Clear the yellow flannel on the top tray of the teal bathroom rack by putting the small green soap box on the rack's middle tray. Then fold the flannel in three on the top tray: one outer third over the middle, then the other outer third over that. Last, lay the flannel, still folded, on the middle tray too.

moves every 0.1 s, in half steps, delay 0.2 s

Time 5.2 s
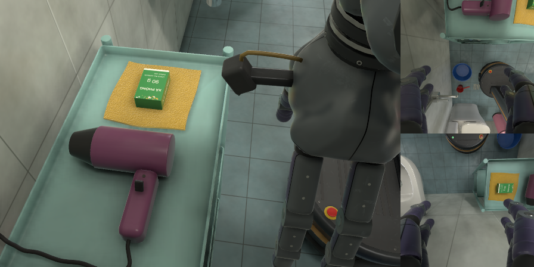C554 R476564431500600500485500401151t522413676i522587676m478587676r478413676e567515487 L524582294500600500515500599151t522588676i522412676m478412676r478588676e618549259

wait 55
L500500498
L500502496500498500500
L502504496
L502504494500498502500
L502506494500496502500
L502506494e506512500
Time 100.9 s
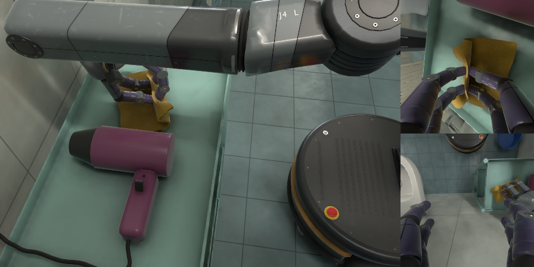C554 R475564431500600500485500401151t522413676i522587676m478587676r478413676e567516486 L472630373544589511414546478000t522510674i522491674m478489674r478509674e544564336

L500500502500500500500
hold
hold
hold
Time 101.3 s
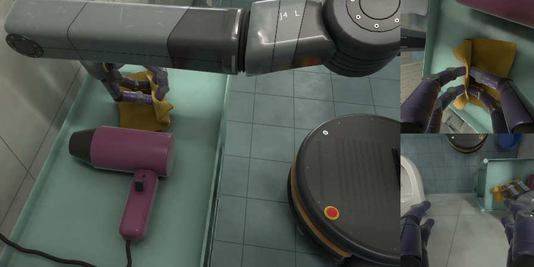C554 R476564431500600500485500401151t522413676i522587676m478587676r478413676e567516486 L472630373544589511413545478000t522510674i522491674m478489674r478509674e544564336

hold
hold
hold
hold
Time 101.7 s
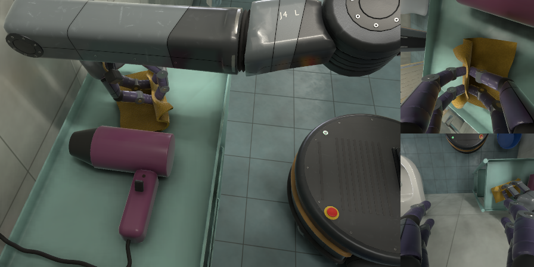C554 R476564431500600500485500401151t522413676i522587676m478587676r478413676e567516486 L472630373544589511413545478000t522510674i522491674m478489674r478509674e544564336

hold
hold
hold
hold
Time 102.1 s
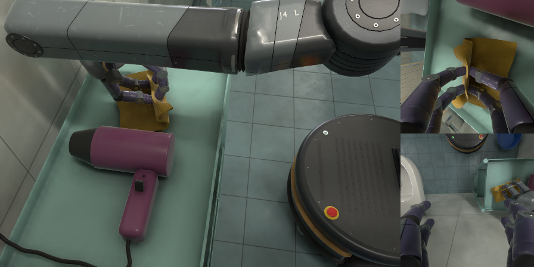C554 R476564431500600500485500401151t522413676i522587676m478587676r478413676e567516486 L472630373544589511413545478000t522510674i522491674m478489674r478509674e544564336

L496500498500500502500
L492502498498500506500t500482491i500525486m500527485r500474486
L492502498496500512500t500488494i500518491m500520490r500481491
L496502500496500516500t500490496i500515493m500517492r500484493
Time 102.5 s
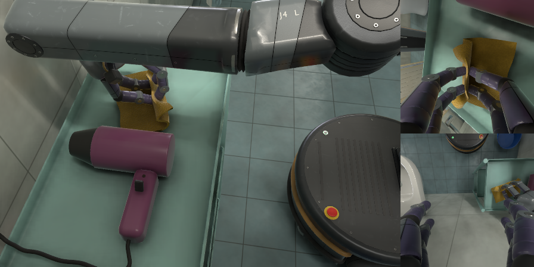C554 R476564431500600500485500401151t522413676i522587676m478587676r478413676e567516486 L471630373543589511413545478000t522510674i522491674m478489674r478509674e544564336

L498502498496500518500t500493498i500510496m500512495r500489496
L500500498496500516500t500501500i500499500m500501499r500500499
L500498500496500514500t500507501i500491502m500493501r500509502
L502498502498500510500m500494501r500508502
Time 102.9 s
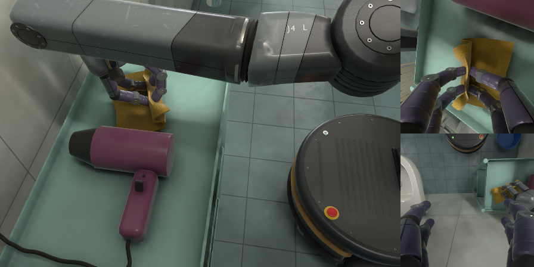C554 R476564431500600500485500401151t522413676i522587676m478587676r478413676e567516486 L470631373533594508409534477001t522511675i522490674m478489675r478510674e546567328

L502498500498500508500t501511501i500487501m500488501r500513501
L502498498498500506500t500504500i500495500m500494500r500506500
L504500500500500506500t500506500i500493500m500493500r500507500
L504500502500500506500
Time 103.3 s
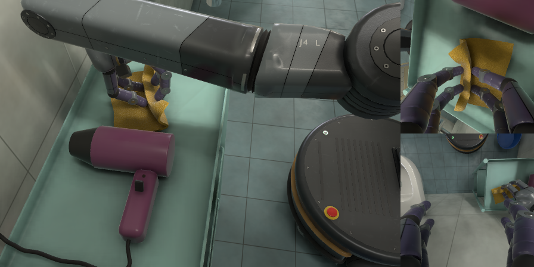C554 R475564431500600500485500401151t522413676i522587676m478587676r478413676e567516486 L469631372525597506406525477018t522519676i522482676m478482676r478518676e548569322

L504500500498500506500t500506500i500494500m500495500r500505500
L502500502498500504500m500496500
hold
L500498500
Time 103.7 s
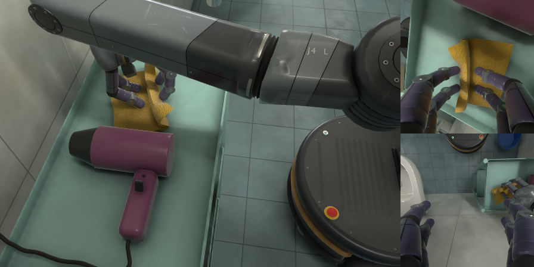C554 R476564431500600500485500401151t522413676i522587676m478587676r478413676e567516486 L470631372520598505405521477031t522525676i522475676m478475676r478525676e550570318

hold
hold
hold
hold
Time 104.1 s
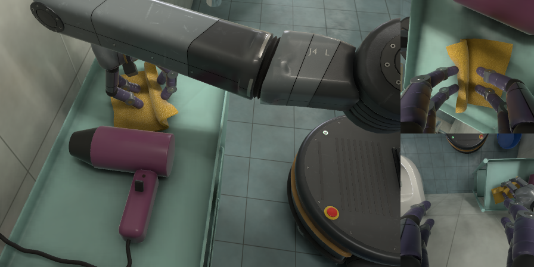C554 R475564431500600500485500401151t522413676i522587676m478587676r478413676e567516486 L470631373519598505405520476036t522528676i522472676m478472676r478527676e550570318

hold
hold
hold
hold
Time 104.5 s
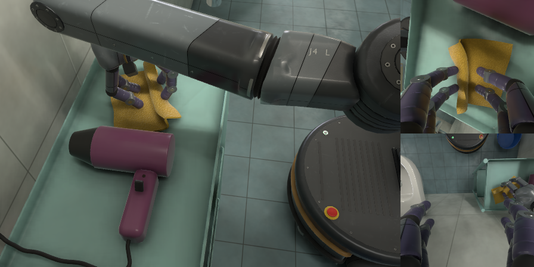C554 R476564431500600500485500401151t522413676i522587676m478587676r478413676e567516486 L470631373519598505405520476036t522528676i522472676m478472676r478527676e550570318

hold
hold
hold
hold
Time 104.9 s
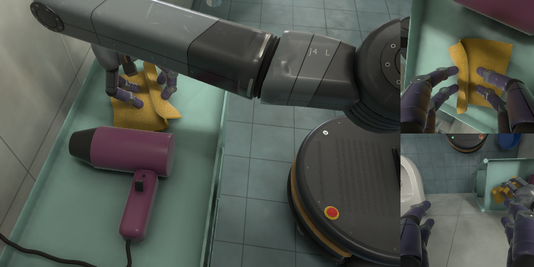C554 R476564431500600500485500401151t522413676i522587676m478587676r478413676e567516486 L470631373519598505405520476036t522528676i522472676m478472676r478527676e550570318

L500500500498500506500t500502500i500498500m500497500r500503500
L498498500498500510500t500504500i500496500m500496500r500505500
L496498498498500508500t500505500i500495500m500495500r500505500
L496498498498500506500r500504500
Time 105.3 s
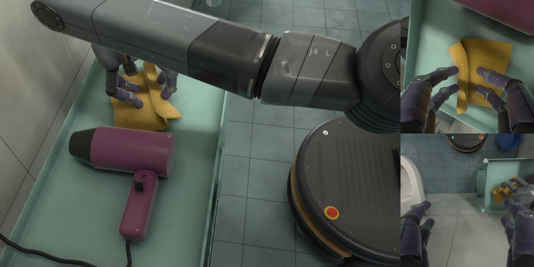C554 R475564431500600500485500401151t522413676i522587676m478587676r478413676e567516486 L470631373518598504405518476037t522528676i522472676m478472676r478528676e550570317

L494500498498500506500t500504500i500495500m500495500r500504500
L494500498t500504500r500504500
L496500498t500505500i500495500m500495500r500505500
L496500498
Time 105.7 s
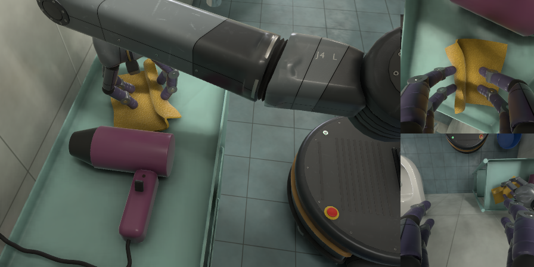C554 R476564431500600500485500401151t522413676i522587676m478587676r478413676e567516486 L469631372512599503404512476047t522533676i522467676m478467676r478533676e551570315

L494500500t500504500i500495500m500495500r500505500
L494500500500500498500t500503500r500504500
L494502498502500496500t500505500i500495500m500495500r500505500
L494506498502500494500
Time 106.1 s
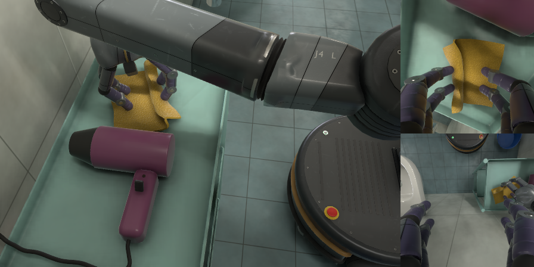C554 R476564431500600500485500401151t522413676i522587676m478587676r478413676e567516486 L467631372512599503404512476057t522539676i522462676m478462676r478538676e551570316

L496506500502500494500
L498506500502500496500t500499500i500501500m500501500r500500501
Li500501500m500501500r500500501
L498506500500500498500t500497500i500503500m500503500r500499500
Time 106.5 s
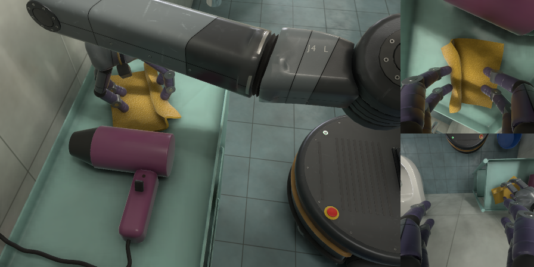C554 R476564431500600500485500401151t522413676i522587676m478587676r478413676e567516486 L466631372516599504404516476066t522542676i522457676m478458676r478541676e549569319

L496508498t500495500i500508499m500508499r500492499
L496508498t500489498i500516497m500516497r500485497
L498506500500500498500t500484496i500524494m500524494r500477494
L498506500t500486497r500481495
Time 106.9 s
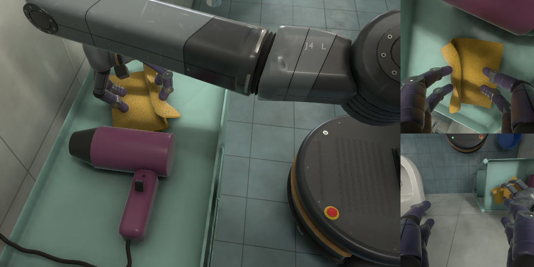C554 R476564431500600500485500401151t522413676i522587676m478587676r478413676e567516486 L466631371517599505404517476060t522539676i522460676m478460676r478538676e549569320

L496502498500500498500t500492500i500509499m500509499r500490499
L496500498500500498500i500501501m500501501r500499501
L496500500t500502502i500495503m500495503r500505503
L496500500500500498500t500506502i500491503m500490503r500510503
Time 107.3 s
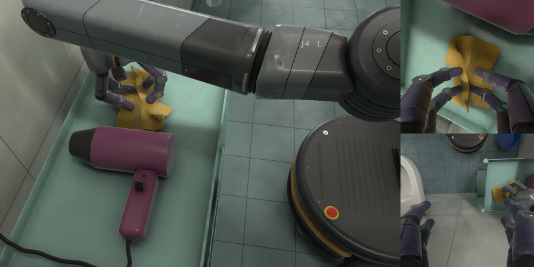C554 R475564431500600500485500401151t522413676i522587676m478587676r478413676e567516486 L465632371518598504405518476022t522523673i522482671m478482671r478517671e548568322

L496500498t500509502i500488503m500487503r500513503
L496502498t500506502i500492503m500492503r500509503
L496504498t500505502
Lt500503501
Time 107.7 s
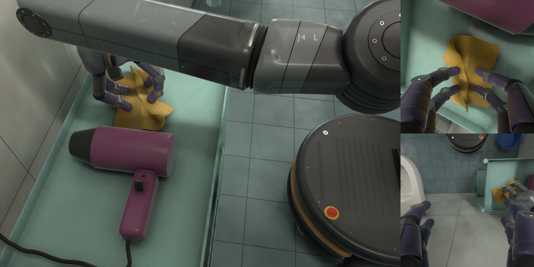C554 R476564431500600500485500401151t522413676i522587676m478587676r478413676e567516486 L464632371519598505405520476033t522526675i522474674m478474674r478525674e548568324

L496506498t500498499i500506498m500506498r500495499
L496506498t500493498i500512496m500512496r500489497
L496506498502500498500t500489497i500518494m500518494r500484495
L496504498t500489497i500516495m500516495r500485495
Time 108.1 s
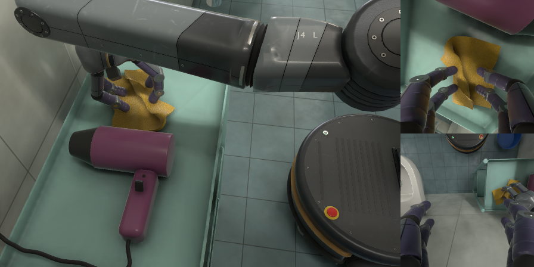C554 R476564431500600500485500401151t522413676i522587676m478587676r478413676e567516486 L463632371519598504405519476038t522527675i522471676m478471676r478527675e547567324

L498502500500500498500t500493499i500510498m500509498r500491498
L500500500t500498501i500502501m500501501r500498501
Lt500501502i500498502m500497502r500502502
Lt500502502i500497503m500497503r500503503
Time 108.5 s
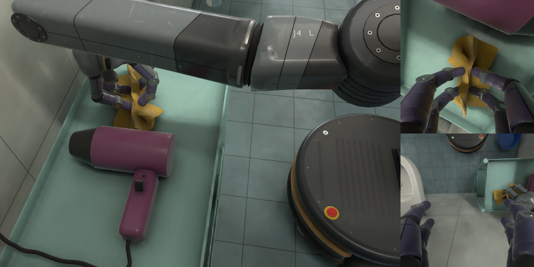C554 R476564431500600500485500401151t522413676i522587676m478587676r478413676e567516486 L462633371520598505405521476009t522516672i522487671m478487671r478512671e547567326

Li500497502m500497502r500504502
Li500497502m500497502r500503502
Lt500502501r500502501
Li500497501m500498501r500502501
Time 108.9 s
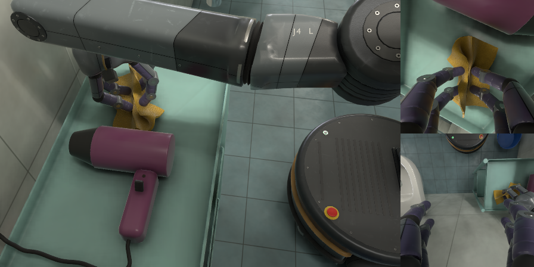C554 R476564431500600500485500401151t522413676i522587676m478587676r478413676e567516486 L462633371520598505405521476013t522517674i522485674m478484674r478515674e547567326

Lm500498501r500502501
Lt500502501
Li500498501r500502501
hold
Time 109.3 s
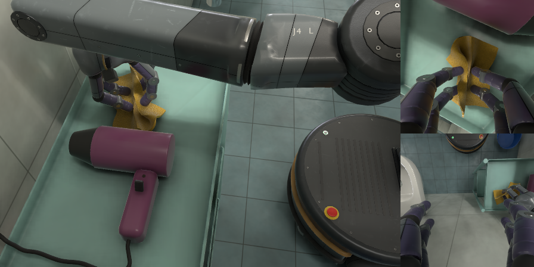C554 R476564431500600500485500401151t522413676i522587676m478587676r478413676e567516486 L462632371520598505405521476015t522517674i522483674m478482675r478516675e547567326

Lt500502501m500499500r500502501
hold
L500498500498500508500
L500492500496500516500
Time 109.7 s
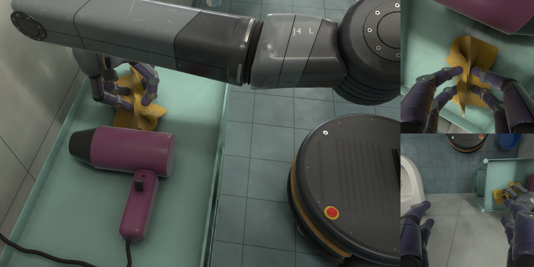C554 R476564431500600500485500401151t522413676i522587676m478587676r478413676e567516486 L462632371520598505405521476017t522518675i522482675m478481675r478517675e547567326

L498492498496500518500t500503501i500497501m500498501r500504501
L498492500496500518500t500503500r500504500
L498492500498500514500t500510500i500490500m500490500r500511500
L498494500498500508500t500509500i500490500m500491500r500510500
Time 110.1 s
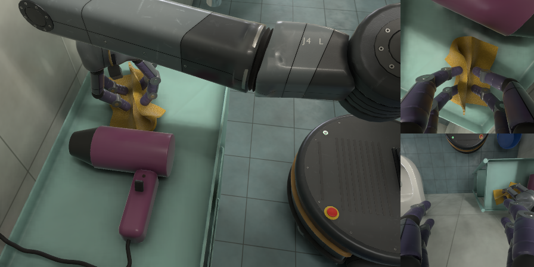C554 R475564431500600500485500401151t522413676i522587676m478587676r478413676e567516486 L462631370511599502404511476020t522520675i522481676m478480675r478518676e549568320

L496498500498500504500i500492500
hold
hold
L502500500
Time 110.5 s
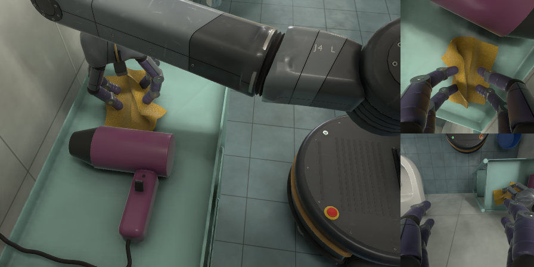C554 R476564431500600500485500401151t522413676i522587676m478587676r478413676e567516486 L461630370503600501403503476039t522529676i522471676m478471676r478529676e550568316

hold
hold
hold
hold
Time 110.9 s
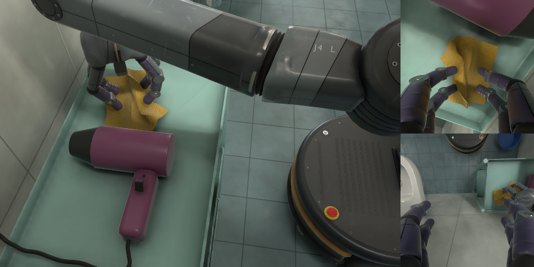C554 R476564431500600500485500401151t522413676i522587676m478587676r478413676e567516486 L461630370503600501403503476040t522530676i522470676m478470676r478530676e550568316

hold
hold
hold
hold
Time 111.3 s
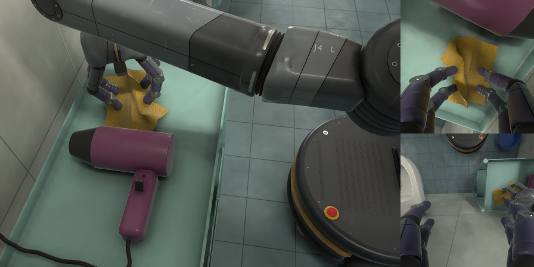C554 R476564431500600500485500401151t522413676i522587676m478587676r478413676e567516486 L461630370503600501403503476040t522530676i522470676m478470676r478530676e550568316

hold
hold
hold
hold
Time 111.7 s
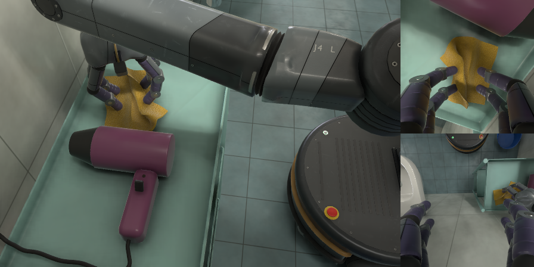C554 R476564431500600500485500401151t522413676i522587676m478587676r478413676e567516486 L461630370503600501403503476040t522530676i522470676m478470676r478530676e550568316

hold
hold
hold
hold
